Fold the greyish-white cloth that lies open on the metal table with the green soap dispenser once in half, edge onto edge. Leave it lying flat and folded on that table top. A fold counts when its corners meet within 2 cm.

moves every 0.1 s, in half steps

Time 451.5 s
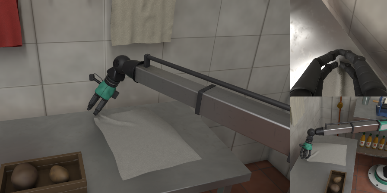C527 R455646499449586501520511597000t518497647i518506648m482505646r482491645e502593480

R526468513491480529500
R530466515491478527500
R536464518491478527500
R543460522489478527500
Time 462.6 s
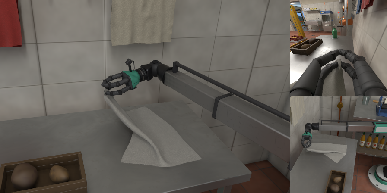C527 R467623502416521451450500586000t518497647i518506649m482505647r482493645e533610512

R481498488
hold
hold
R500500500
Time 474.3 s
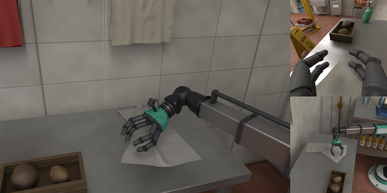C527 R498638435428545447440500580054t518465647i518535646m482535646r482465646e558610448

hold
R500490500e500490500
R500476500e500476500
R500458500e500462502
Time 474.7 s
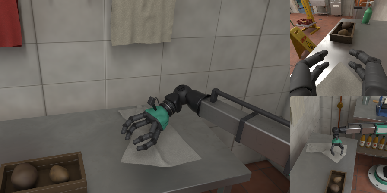C527 R498636435428545447440500580054t518465647i518535646m482535646r482465646e558608448

R500448500e502456502
R500446500e502456502
R500446500e502456502
R500450500e502458502
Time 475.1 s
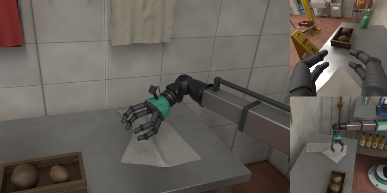C527 R498624435428544446440500580054t518465647i518535646m482535646r482465646e558598448

R500456500e500458500
R500468500e498460498
R500484500
hold
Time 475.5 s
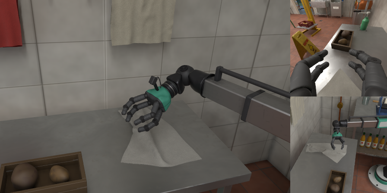C527 R498618435428545447440500580054t518465647i518535646m482535646r482465646e558590448

R500502500
hold
hold
R498518500505500491500
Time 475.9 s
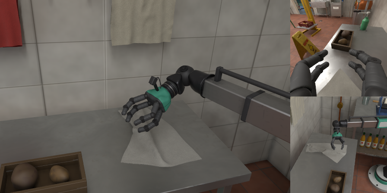C527 R498618435429546447440500580054t518465647i518535646m482535646r482465646e558590448

R496536498512498483500
R494548497518498478500
R494552499519500474500
R494554499521500472500
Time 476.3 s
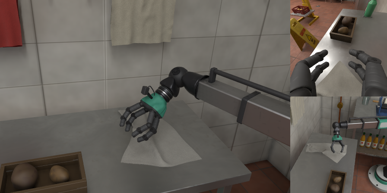C527 R497630434439564454440500580054t518465647i518535646m482535646r482465646e553590445

R494552499521498472500
R494548499521498472500
R492544497521498472500
R494540497521498474500
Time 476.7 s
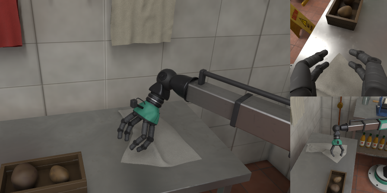C527 R496640434455582465438500579054t518465647i518535646m482535646r482465646e543590439

R494536497521498474500
R494534499521500474500
R494530499521500474500
R494526497521498474500
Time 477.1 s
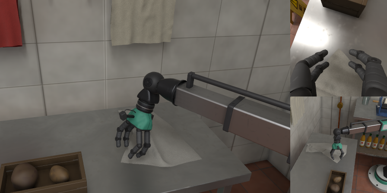C527 R495648434473594479438499578054t518465647i518535646m482535646r482465646e533590432

R494522499519498474500
R494518499519498474500
R494512499521498474500
R496506496518500478500
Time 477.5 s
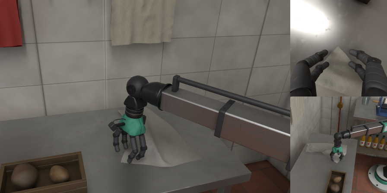C527 R495651434492600494436500577054t518465647i518535646m482535646r482465646e521590425

R498504498512500485500
hold
hold
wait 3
R500502500
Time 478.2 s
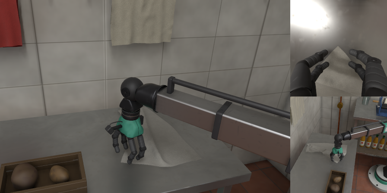C527 R495652434497600498436500577054t518465647i518535646m482535646r482465646e517590422

R500506500
R500506500
R500506500
R500508500
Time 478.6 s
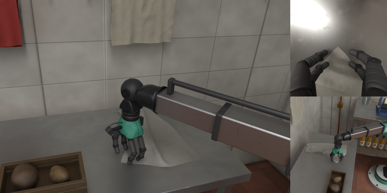C527 R495653434497600498436500577054t518465647i518535646m482535646r482465646e517591422

R500510500
R500510500
R500510500
R500508500
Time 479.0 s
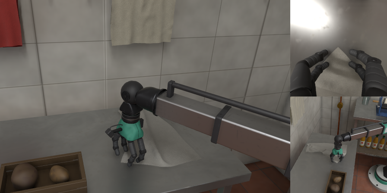C527 R495655434497600498436500577054t518465647i518535646m482535646r482465646e517593422

R498500500e500496500
R498498502r500499502
Rm500499501
Rm500500501
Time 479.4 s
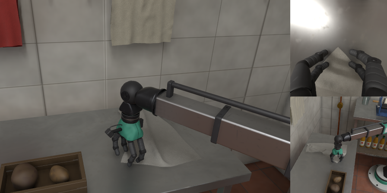C527 R495654434497600498436500577054t518465647i518535646m482535646r482465646e517593422

R500500500
hold
Rr500499501
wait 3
Rt500505500i500495500m500495500r500505501
Rr500505500
Rt500505500i500495500
Rt500505500i500495500m500495500r500505500
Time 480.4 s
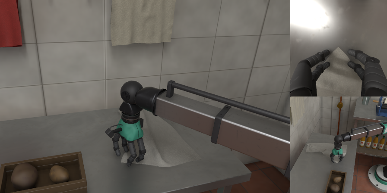C527 R495654434497600498436500577045t518470647i518530646m482532646r482468646e517593422

Rt500505500i500495500r500504500
Rt500505500i500495500m500496500r500504500
Rt500505500i500495500m500496500r500504500
Rt500505500i500495500m500496501r500504501
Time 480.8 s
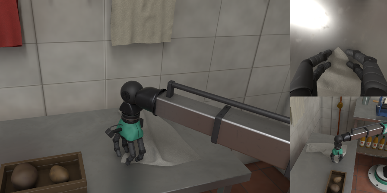C527 R495654434497600498436500577033t518476647i518525646m482529646r482471646e517593422

Rt500505500i500495500m500496501r500504501
Rt500505500i500495500m500496500r500504501
Rt500505500i500495500m500495500r500505500
Rt500505500i500495500m500495500r500505500
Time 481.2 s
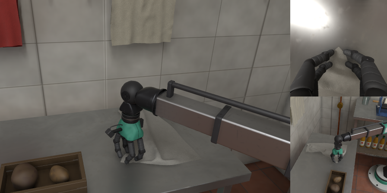C527 R495654434497600498436500577020t518483647i518519646m482525646r482475646e517593422

Rt500505500i500495500m500496500
Rt500505500i500495500m500496500r500504500
Rt500505500i500495500m500496500r500504500
Rt500505500i500495500m500496501
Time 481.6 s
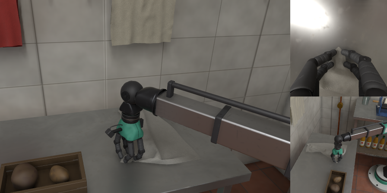C527 R495654434497600498436500577009t518489647i518513647m482520646r482480646e517593422

Rt500505500i500495500m500496501r500503501
Rt500505500i500495500m500496501r500503501
Rt500505500i500495500m500495500r500504501
Rt500506500i500495500m500495500r500504500
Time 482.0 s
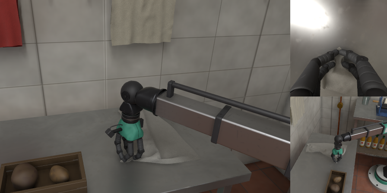C527 R495654434497600498436500577000t518495647i518508647m482515646r482484646e517593422

Ri500494499m500495500r500504500
Ri500493499m500496500r500504500
Rm500496500r500504500
Ri500492499m500496501r500504501
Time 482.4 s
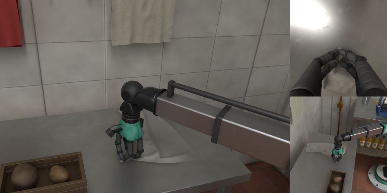C527 R495654434497600498436500577000t518496648i518507648m482510646r482488646e517593422

Rm500496500r500504500
Rm500495500r500505500
Ri500493498m500495500r500505500
Rm500495500r500505500
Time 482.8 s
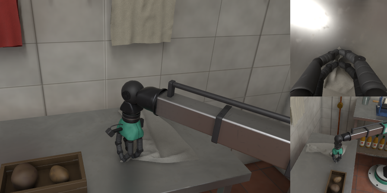C527 R495654434496600498436499577000t518495648i518507649m482506647r482492647e518593422

Rt500505498m500497500r500506500
Rt500513493i500482491m500486493r500513493
Rt500523486i500468480m500472483r500527483
Rt500531479i500457468m500462472r500537473
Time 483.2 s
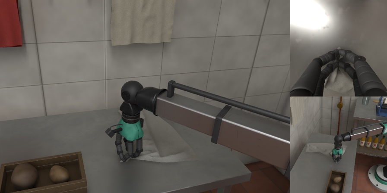C527 R495654434497600498436499577000t518497647i518506648m482504646r482495646e517593422

hold
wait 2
R502500502491500509500
R502496504482500520500t500529481i500458470m500464474r500535475
R504492504480500524500t500519487i500470480m500475483r500525484
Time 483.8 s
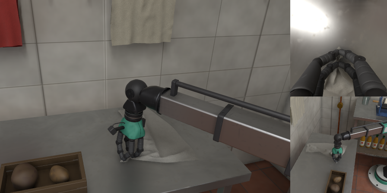C527 R495654435490599492437500577000t518497647i518506648m482504646r482495646e521593425

R504490502482500522500t500498496i500495494m500498496r500502496
R502492502489500513500t500485499i500514498m500515500r500485500
Rt500483500i500516499m500517501r500483501
Ri500515501
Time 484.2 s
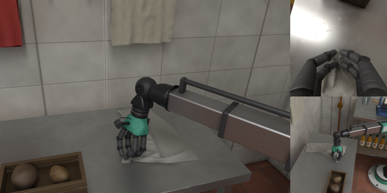C527 R495652435480596483436500577014t518484646i518514645m482514646r482485645e527593429

Ri500508501
hold
hold
R493500495
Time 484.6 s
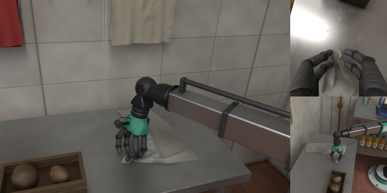C527 R495652434480596483436500577028t518478646i518522646m482522646r482478646e527593429

R487500487
R482502486502500498500
R482502486504500496500
R487506491507500491500
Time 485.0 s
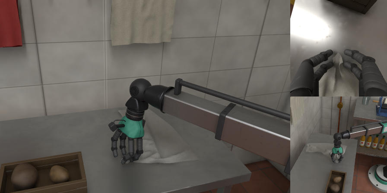C527 R491653431482597485436500577028t518478646i518522646m482522646r482478646e523593426

R496508496511500487500
R496506496511500487500
R498504498509500489500
R500502500505500493500
